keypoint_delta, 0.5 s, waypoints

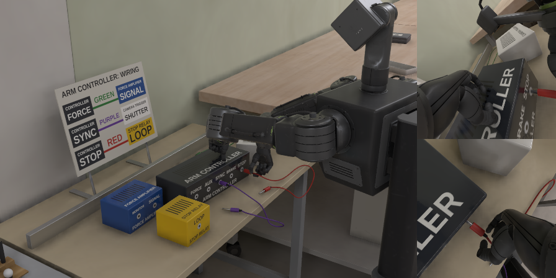R 150 878 1733, -49 71 -51, 45 70 55, 8, tips 14 24 91, 15 55 92, 5 36 61, -8 34 53, -18 33 47. L 40 818 1766, -3 99 13, 18 13 -97, 15, tips 14 -20 88, 14 -58 91, 5 -37 62, -8 -34 56, -18 -33 50. Base. Camera 1736, 0 39 92, 100 1 0

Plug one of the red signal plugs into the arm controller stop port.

R500501500505505503498495496t500505500i500494500m500500500r500500502l500500504 L500508499500502495498499510t504508502i500500500m500500500r500500500l500500500 B500500500
